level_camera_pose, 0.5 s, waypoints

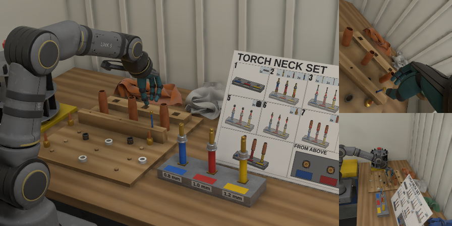R -85 654 1401, 0 100 0, 51 0 86, 20, tips 13 23 104, 18 55 105, 3 55 105. Base. Camera 792, -2 45 89, 100 5 0
R479663600500600500551500586020t500500500i500500500m500500500 B500500500

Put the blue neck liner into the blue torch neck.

R479672600500600500551500586020i500499500
